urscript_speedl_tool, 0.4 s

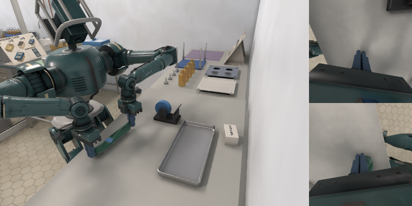R -272 527 584, 0 100 0, -82 0 58, 2. L -132 528 781, 0 100 0, 76 0 -64, 3. Base. Camera 1440, -2 48 88, 100 5 0

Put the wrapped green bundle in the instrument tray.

speedl(in_tool([0.000, 0.003, -0.022, 0.00, 0.00, 0.00]), a=5) # right
rq_move(243) # right
speedl(in_tool([0.000, 0.003, -0.013, 0.00, 0.00, 0.00]), a=5) # left
rq_move(242) # left
set_base([0.000, 0.000, 0.000])
